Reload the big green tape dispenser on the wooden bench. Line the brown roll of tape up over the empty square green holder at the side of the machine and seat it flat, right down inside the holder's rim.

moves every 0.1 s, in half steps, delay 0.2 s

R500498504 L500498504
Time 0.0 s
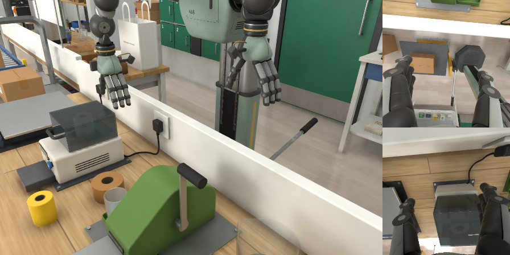C528 R431597491500600500564500423126t500425645i523574647m500574647r477574647e421503561 L540573442500600500436500577126t500576645i523426647m500426647r477426647e604474469

hold
L500496500498494501500
L500496493499488503500
L500496488499480506500
L497494485500472507500
L497494481501464509500
L498494475500456512500e518530495
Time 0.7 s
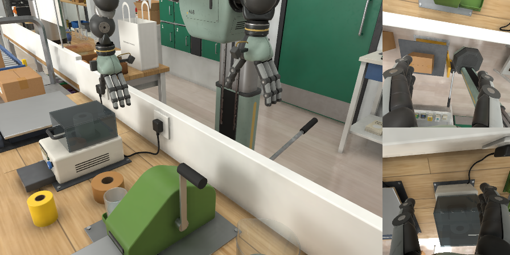C528 R431597491500600501564500423126t500425645i523574647m500574647r477574647e421503561 L539573440497600499428498569126t500576645i523426647m500426647r477426647e606475469

L498492471500450512500e520534494
L498492468503444512500e519536493
L496494464505440516500e516538492
L495496463508434516500e516540492
L494496461511430517500e514546489
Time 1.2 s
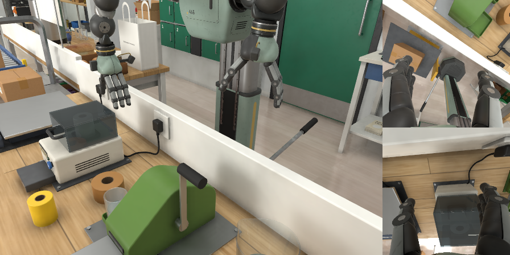C528 R431597491500600500564500423126t500425645i523574647m500574647r477574647e421503561 L538572431486599498405487529126t500576645i523426647m500426647r477426647e612484469

L493498459514428517500e513552487
L492500458517424520500e510554486
L488502460522422519500e506558484
L487504461524422518500e497556481
L482506461528422518500e493558478
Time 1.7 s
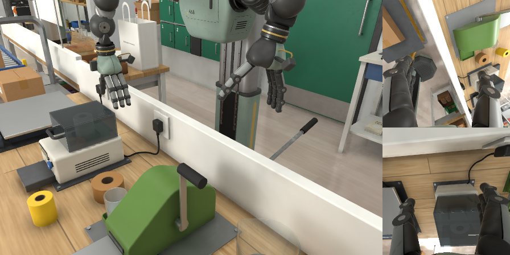C528 R431597491500600500564500423126t500425645i523574647m500574647r477574647e421503561 L536572419471596497413472459126t500576645i523426647m500426647r477426647e616497466

L479506464531422518500e488558477
L476506466531424515500e482552476
L471506466533426514500e477546475
L466506470536428515500e473544472
L464504473538432514500
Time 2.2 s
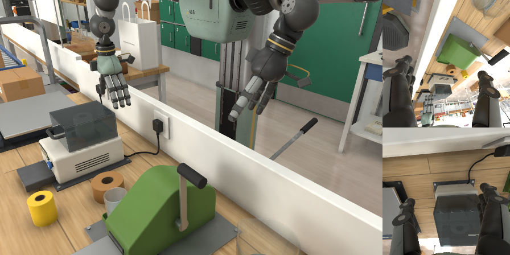C528 R431597491500600500564500423126t500425645i523574647m500574647r477574647e421503561 L530574408458591498470483406126t500576645i523426647m500426647r477426647e613511460

L462500474536436512500
L461500477537438509500
L460498478536442508500e459528474
L459496481533446507500e460520476
L459492484532452505500e459512477
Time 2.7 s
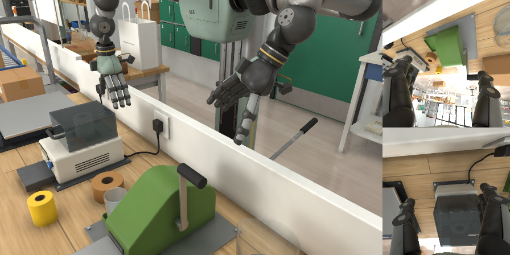C528 R431597491500600501564500423126t500425645i523574647m500574647r477574647e421503561 L519575400448586500531519407126t500576645i523426647m500426647r477426647e604520454

L462492486529456505500
L464486488527460504500
L468490492525464503500e464504485
L471488492521468503500
L477488494517474501500
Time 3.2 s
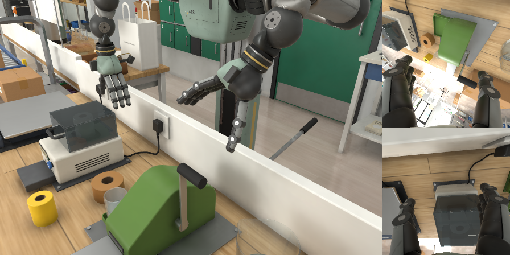C528 R431597491500600501564500423126t500425645i523574647m500574647r477574647e421503561 L508573395444583502565545438126t500576645i523426647m500426647r477426647e594522449

L482492498514478500500
L484492498510484501500
L490492499508488502500e484498494
L494492502e490492495
L498496504500498500500e493496497
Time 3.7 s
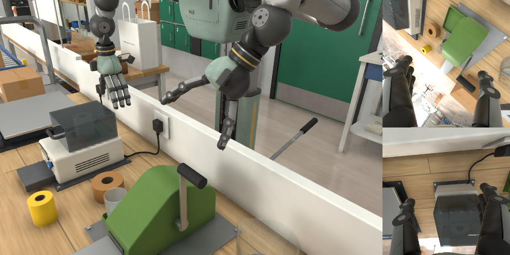C528 R431597491500600501564500423126t500425645i523574647m500574647r477574647e421503561 L502571392443582502575553460126t500576645i523426647m500426647r477426647e589522447

L500498504500498500500
hold
hold
hold
hold
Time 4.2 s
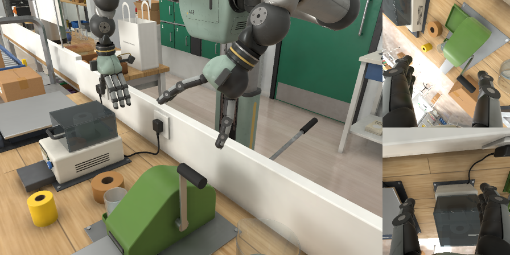C528 R431597491500600501564500423126t500425645i523574647m500574647r477574647e421503561 L501571392443582501576554463126t500576645i523426647m500426647r477426647e590522447

hold
L500496507
L501494509
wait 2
R501496502 L498498504
R500486504e508484495 L491502508499498498500
R502474506e508466502 L480508513500494496500t500498500i500502500m500502500r500502500
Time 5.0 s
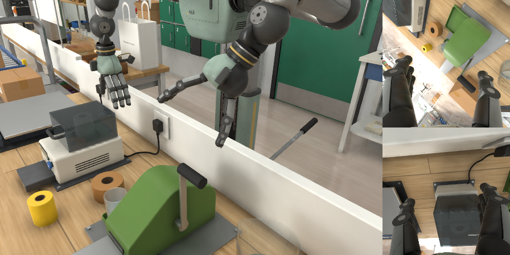C528 R431597491500600501564500423126t500425645i523574647m500574647r477574647e421503561 L502570393443582501576554463126t500576645i523426647m500426647r477426647e590522447

R503454508e514448503 L463514524500488493500t500496502i500502501m500502501r500502501
R504436509e514444507 L445518533500480488500t500499500i500501500m500501500r500501500
R504426509e517446508 L431522540501470483500t500498500i500501500m500501500r500501500e447506484
R504424509e522442508 L418526543503462479500t500493502i500504501m500504501r500504501e425494480
R502426506e523446506 L415526541506456477500t500499500i500502500m500502500r500502500e402480478
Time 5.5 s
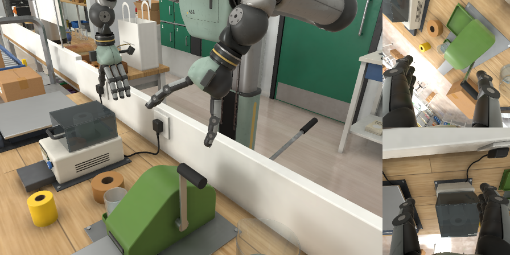C528 R432585492500600500564500423126t500425645i523574647m500574647r477574647e423489564 L492575398449586495584548473126t500573646i523428647m500428647r477428647e583523445

R503432505e525452505 L417526542508454476500t500497501i500502500m500502500r500502500e383470481
R503450505e520468501 L421526539511454476500t500489503i500506502m500506502r500506502e372464490
R506464506e514480500 L421526539511454476500t500500498i500501499m500501499r500501499e361460502
R505482504 L421526539514452477500t500502499i500499500m500499500r500499500e349456517
R500494504 L420528538515454479500t500495500i500503500m500503500r500503500e341464534
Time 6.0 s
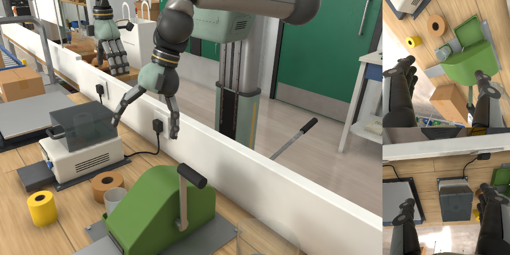C528 R433568493500600500564500423126t500425645i523574647m500574647r477574647e428477566 L469583408474596487595527515115t500566648i523433648m500433648r477433648e552515442

L418530536515456483500t500501498i500500499m500500499r500500499e339478549
L421534537516460485500t500499500i500500499m500500499r500500499e344492568
L432530535513468487500t500503498e351508579
L441522531509476492500t500500499i500502500m500502500r500502500e367520589
L460516526507484496500t500497501e396528582
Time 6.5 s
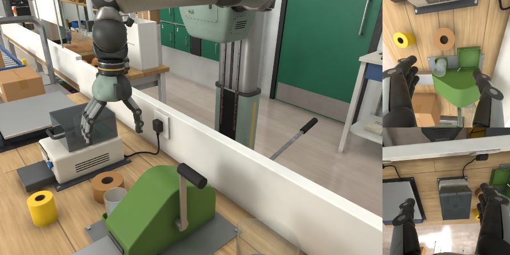C528 R433567493500600501564500423126t500425645i523574647m500574647r477574647e428477566 L448593417497600496584505555115t500566646i523433647m500433647r477433647e511509456

L474506519502492499500t500500499i500501500m500501500r500501500e430532564
L490500511t500499500e465522534
L503500508500498500500t500492501i500504501m500504501r500504501e484510515
Lt500501500i500500499m500500499r500500499e494504506
Lt500498500i500501500m500501500r500501500
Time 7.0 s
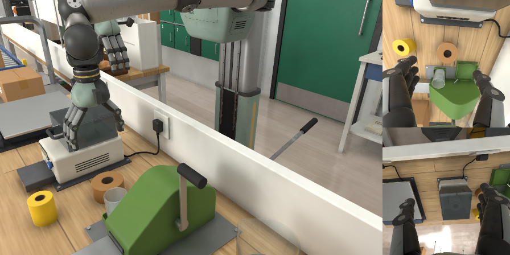C528 R433567493500600500564500423126t500425645i523574647m500574647r477574647e428477566 L438596421500600500577500563113t500565645i523435647m500435647r477435647e495514469

Lt500503499
hold
hold
hold
R502498506
hold
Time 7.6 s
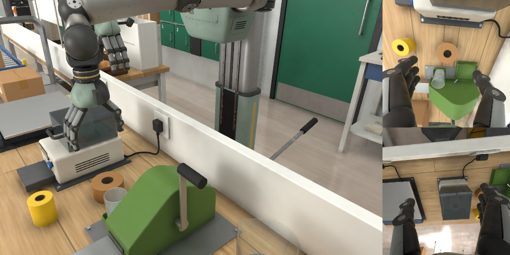C528 R433567493500600500564500423126t500425645i523574647m500574647r477574647e428477566 L438596421500600500577500564111t500565645i523436647m500436647r477436647e495513469

hold
R502498503
R502504503 L504504507
R502516503e500522496 L504516507e494526506
R500532504e502538496 L505532508e497542502
R499544503e502550496 L507546507e497552502
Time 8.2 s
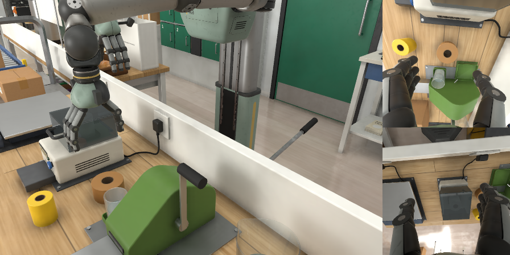C528 R433568493500600500564500423126t500425645i523574647m500574647r477574647e428478566 L438597421500600500577500564111t500565645i523436647m500436647r477436647e495515469

R501552502e498554494 L506552506e495556503
R502550503e498552494 L506548506e496554505
R500542504e501546497 L504542507e496550505
R500544504e501548497 L505542508e496552505
R502542503e501546494 L505540508e496550505
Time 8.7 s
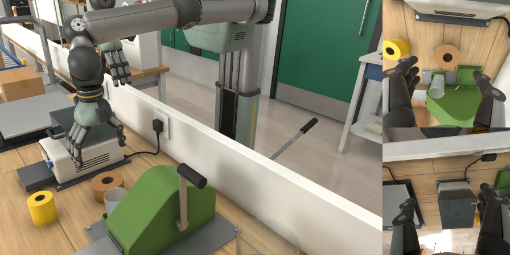C528 R433581493500600501564500423126t500425645i523574647m500574647r477574647e428492566 L438610421500600500577500564111t500565645i523436647m500436647r477436647e495528469

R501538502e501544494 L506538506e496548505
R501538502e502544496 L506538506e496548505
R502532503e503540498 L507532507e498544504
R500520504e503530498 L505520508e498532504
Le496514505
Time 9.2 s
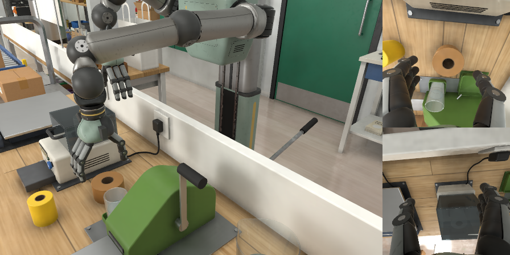C528 R433593493500600501564500423126t500425645i523574647m500574647r477574647e428503566 L438622421500600500577500564111t500565645i523436647m500436647r477436647e495540469

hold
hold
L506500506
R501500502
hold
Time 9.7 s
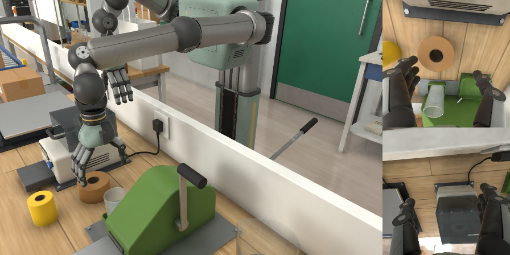C528 R433594493500600500564500423126t500425645i523574647m500574647r477574647e428504567 L438623421500600500577500564111t500565645i523436647m500436647r477436647e495541469

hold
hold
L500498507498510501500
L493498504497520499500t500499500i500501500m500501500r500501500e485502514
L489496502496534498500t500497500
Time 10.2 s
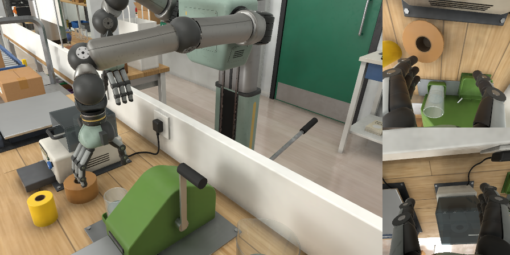C528 R433594493500600501564500423126t500425645i523574647m500574647r477574647e428504566 L438623421500600500578500563111t500565645i523436647m500436647r477436647e495541469

L488494503493546497500t500493501i500502500m500502500r500502500
L488496503493550497500t500501500i500499500m500499500r500499500
L489498502494552499500t500497501i500502500m500501500r500501500
L489498502493552500500t500502500i500501500
L492498503493552500500t500499500i500501500m500501500r500501500
